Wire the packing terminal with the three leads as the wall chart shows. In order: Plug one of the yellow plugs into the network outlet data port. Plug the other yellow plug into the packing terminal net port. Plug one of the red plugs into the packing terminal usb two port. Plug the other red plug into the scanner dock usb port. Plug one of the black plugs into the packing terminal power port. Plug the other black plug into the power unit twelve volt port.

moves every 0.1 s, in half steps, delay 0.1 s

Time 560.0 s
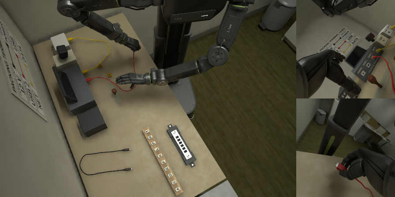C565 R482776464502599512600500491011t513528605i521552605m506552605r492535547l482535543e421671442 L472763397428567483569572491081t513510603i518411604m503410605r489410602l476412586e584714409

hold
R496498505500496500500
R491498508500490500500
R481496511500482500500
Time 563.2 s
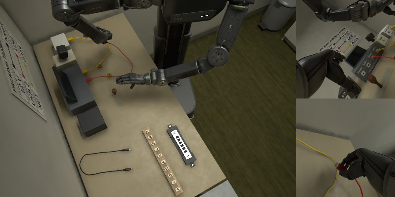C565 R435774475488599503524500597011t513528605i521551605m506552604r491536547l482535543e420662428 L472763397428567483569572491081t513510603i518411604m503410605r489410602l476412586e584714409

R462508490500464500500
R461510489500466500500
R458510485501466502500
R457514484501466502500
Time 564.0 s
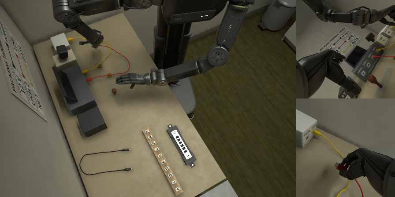C565 R421778470488599498488500599011t513528605i521551605m506552604r491536547l482535543e421665429 L472763397428567483569572491081t513510603i518411604m503410605r489410602l476412586e584714409

R454526478501470502500
R454528478500470500500
R455528480500470500500e505526497
R457526484498472501500
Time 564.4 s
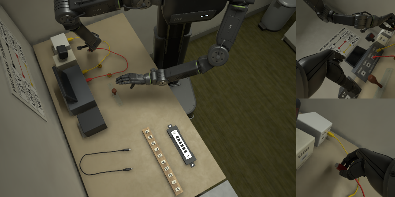C565 R414783467489599497472500596011t512528605i521551605m506552604r491536547l482535543e421669429 L472763397428567483569572491081t513510603i518411604m503410605r489410602l476412586e584714409

R462524483498474501500
R468520486499478503500
R475514489501484502500
R485508495501490502500
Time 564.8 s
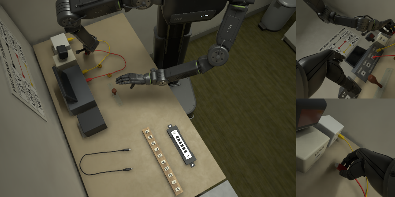C565 R408786464489599495460500592011t512528605i521551605m506552604r491536547l482535543e422672429 L472763397428567483569572491081t513510603i518411604m503410605r489410602l476412586e584714409

hold
hold
hold
hold
R498500501
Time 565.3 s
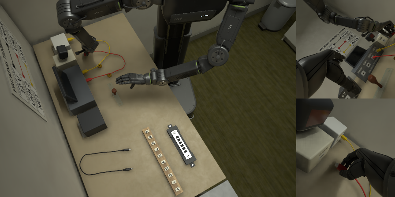C565 R407787464489599495458500591011t512528605i521551605m506552604r491536547l482535543e422672429 L472763397428567483569572491081t513510603i518411604m503410605r489410602l476412586e584714409

R495500499
R489500497497500499500
R485500495
R481498492
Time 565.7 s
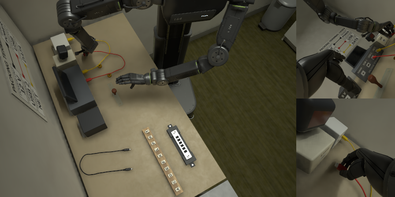C565 R406787463489599495458500591011t512528605i521551605m506552604r491536547l482535543e422672429 L472763397428567483569572491081t513510603i518411604m503410605r489410602l476412586e584714409

R479498489
R477498488499500498500
R476500487
R477500488
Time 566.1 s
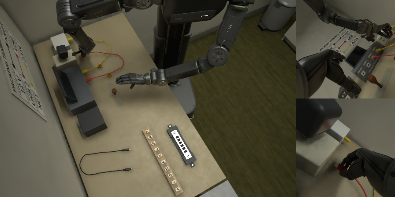C565 R402787461490599494458501591011t512528605i521551605m506552604r491536547l482535543e422672428 L472763397428567483569572491081t513510603i518411604m503410605r489410602l476412586e584714409

R479500489497500499500
R484500493
R487500494
hold
